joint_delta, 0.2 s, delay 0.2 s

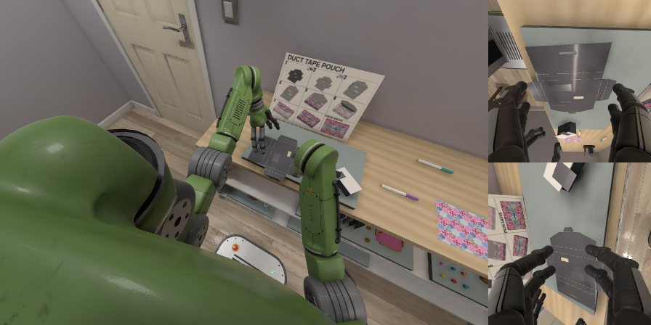R joints -36 -35 85 76 120 120 -13, 484 -8 126, 55 0 -84, -84 -2 -55, 48, tips 18 -32 146, 18 32 147, -18 32 147, -18 -32 147. L joints 9 -1 85 27 144 150 -61, 541 173 106, 0 -40 -91, 100 0 0, 126, tips 19 74 146, 18 -74 146, -18 -74 147, -18 74 147. Torso joints 600. Base. Camera 92 34 652, 46 26 -85, 49 -87 0

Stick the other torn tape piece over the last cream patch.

R460452462562366473643501t500500500i500500500m500500500r500500500 L500500500501500499501500i500501501m500500500r500499500 B500500500
